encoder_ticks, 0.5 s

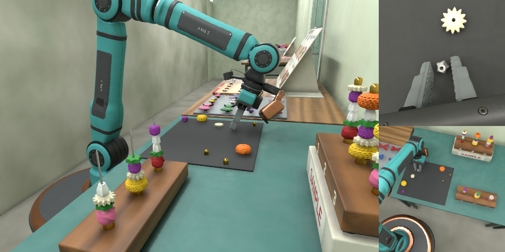R joints 15 8 107 -3 87 -6, 599 -160 27, -38 6 -93, 16 99 -1, 25. Camera 583 -982 301, -15 93 -32, 99 15 -4
2224,2135,3264,2018,3042,1984,25

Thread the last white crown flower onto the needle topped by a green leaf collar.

2225,2134,3268,2019,3036,1982,19
